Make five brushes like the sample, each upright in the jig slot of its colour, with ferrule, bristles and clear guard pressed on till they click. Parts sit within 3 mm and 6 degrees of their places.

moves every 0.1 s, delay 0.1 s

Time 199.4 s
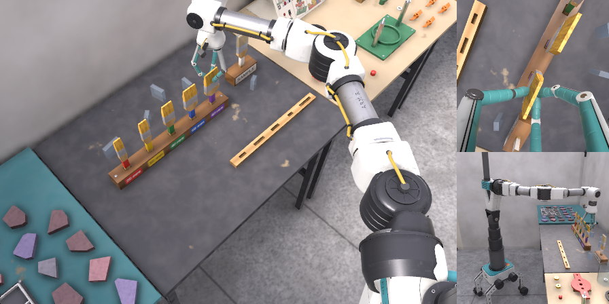C557 R488754480499600497432501573005t500489697i506506697m499506698e563678426

hold
hold
hold
hold
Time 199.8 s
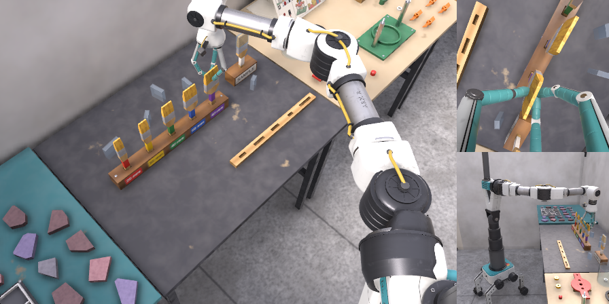C557 R488752480498600497432501573005t500489697i506506697m499506698e564678426

hold
R501502498
R501506498t500527489i471481484m531478481
R502507498t500509497i489493496m511492495
Rt500499500i501500500m499500500
Rt500499500i501501500m499500500
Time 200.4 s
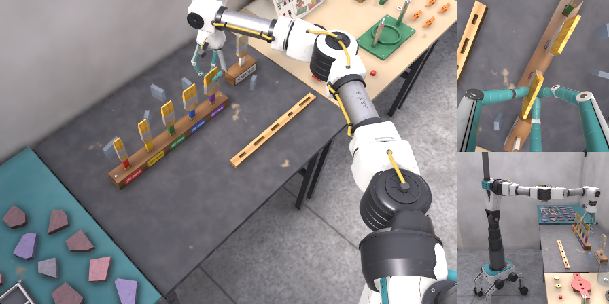C557 R489754480498600497432501573006t500488697i507506697m499507698e563678426

Rt500499500i501501500m499501500
Rt500499500i501501500m499501500
Rt500494500i505502500m493502500
Rt500489501i508503501m486504500
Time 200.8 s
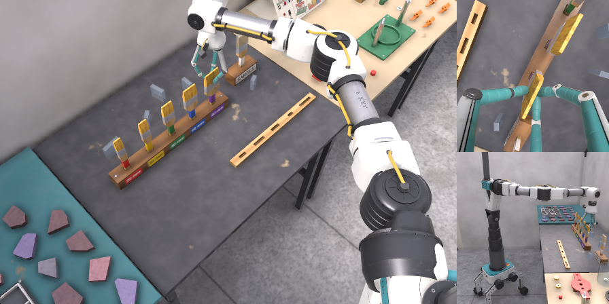C557 R489755480498600497432501573011t500485698i509507698m497509699e564678426

R501498498t500491501i508503501m486503500
Rt500497501i506502501m490502501
R501496498t500502501m496500501
R501486498
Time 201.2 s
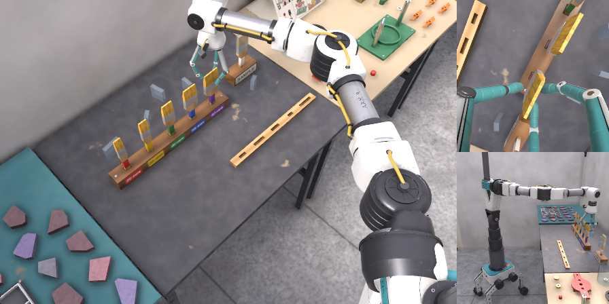C557 R489755480498600497432501573031t500475699i517511699m483512699e563678426

R501474499i501500501
R501459499
R503451497
R512453487m499500500
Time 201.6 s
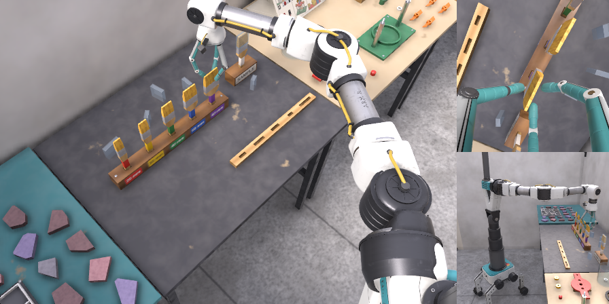C557 R489750480498600497432501573031t500478700i519511699m481512700e564677426

R523463476
R533476467
R536487464
R526495472
